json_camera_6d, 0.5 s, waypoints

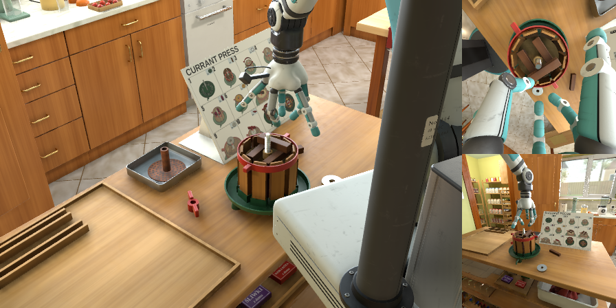R 127 -91 1208, 2 83 56, 59 -46 67, 36, tips 0 -27 146, 105 -34 136, 15 21 146, -15 20 146, -107 -35 134. Base. Camera 847, -3 -83 -56
{"arm": {"position": [0.127, -0.091, 1.208], "rotation": [-0.808, -0.315, 0.498, 0.589, -0.459, 0.665], "gripper": 0.036, "thumb": [0.000, -0.027, 0.146], "index": [0.105, -0.034, 0.136], "middle": [0.015, 0.021, 0.146], "ring": [-0.015, 0.020, 0.146], "little": [-0.107, -0.035, 0.134]}, "base": [0.000, 0.000, 0.000]}

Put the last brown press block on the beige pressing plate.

{"arm": {"position": [0.155, -0.122, 1.299], "rotation": [-0.987, -0.066, 0.148, 0.160, -0.550, 0.820], "gripper": 0.039, "thumb": [0.000, -0.028, 0.146], "index": [0.113, -0.036, 0.130], "middle": [0.016, 0.023, 0.146], "ring": [-0.016, 0.023, 0.146], "little": [-0.113, -0.037, 0.129]}, "base": [0.000, 0.000, 0.000]}
